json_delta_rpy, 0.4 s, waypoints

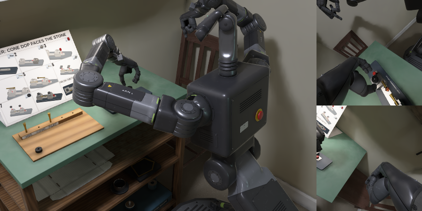R 431 -235 254, 0 0 -100, 100 0 0, 0, tips 22 44 80, 18 48 125, 6 44 75, -10 40 66, -22 38 59. L 500 65 97, 0 0 -100, 18 98 0, 40, tips 16 -19 124, 24 -74 125, 6 -75 125, -10 -40 62, -21 -39 58. Camera -457 897 810, 57 -61 -55, -72 -69 2

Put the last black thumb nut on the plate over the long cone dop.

{"right": {"position": {"x": 0.0, "y": 0.2, "z": 0.1}, "rotation": {"roll": 0.3, "pitch": -0.2, "yaw": 0.0}, "thumb": {"thumb_x": -0.2, "thumb_y": 0.1, "thumb_z": 0.4}, "index": {"index_x": -0.4, "index_y": 0.7, "index_z": -0.2}, "middle": {"middle_x": 0.2, "middle_y": -0.5, "middle_z": 0.3}, "ring": {"ring_x": 0.0, "ring_y": 0.0, "ring_z": 0.6}, "little": {"little_x": 0.0, "little_y": 0.0, "little_z": -0.1}}, "left": {"position": {"x": -0.3, "y": 0.1, "z": 5.5}, "thumb": {"thumb_x": -0.9, "thumb_y": -0.1, "thumb_z": 0.0}, "index": {"index_x": 0.0, "index_y": -0.1, "index_z": 0.0}, "middle": {"middle_x": -0.1, "middle_y": -0.2, "middle_z": 0.1}, "ring": {"ring_x": 0.0, "ring_y": 0.1, "ring_z": 3.2}, "little": {"little_x": 0.0, "little_y": 0.0, "little_z": 1.7}}}
